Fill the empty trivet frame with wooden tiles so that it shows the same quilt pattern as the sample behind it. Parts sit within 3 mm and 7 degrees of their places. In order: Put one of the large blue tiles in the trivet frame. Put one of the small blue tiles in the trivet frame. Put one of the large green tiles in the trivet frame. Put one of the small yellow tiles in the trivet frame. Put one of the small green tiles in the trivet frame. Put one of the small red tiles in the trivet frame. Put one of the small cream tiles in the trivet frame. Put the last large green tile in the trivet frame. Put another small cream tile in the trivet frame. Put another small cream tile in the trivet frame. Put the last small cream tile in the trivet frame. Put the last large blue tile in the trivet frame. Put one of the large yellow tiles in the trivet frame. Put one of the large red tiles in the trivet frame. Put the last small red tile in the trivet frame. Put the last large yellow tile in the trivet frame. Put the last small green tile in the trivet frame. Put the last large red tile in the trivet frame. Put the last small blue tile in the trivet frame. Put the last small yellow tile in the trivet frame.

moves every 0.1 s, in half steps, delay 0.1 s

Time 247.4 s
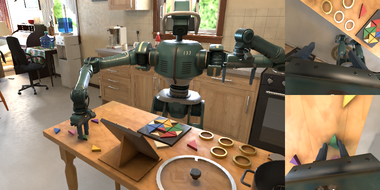C522 R427647480500600500462500407031e427573554 L614582494499600501405499530110e677560516

R500500500500500500497
hold
R500500500500500500497
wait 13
R500482500
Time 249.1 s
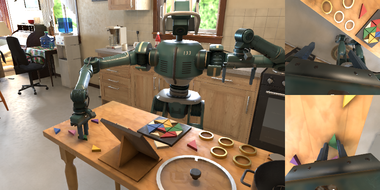C522 R427647480500600500462500407028e427573554 L614582494499600501405499530110e677560516

R503464500
R513458502500496500500
R525466507500490500500
R540476510500486500500
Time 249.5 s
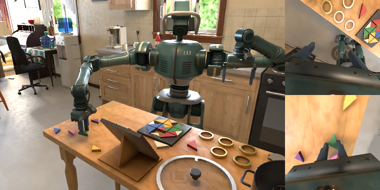C522 R429641481499600500464500407028e426571555 L614582494499600501405499530110e677560516

R556484512500482500500
R574494518500476500500
R582498521500472500500
R586500523500472500500
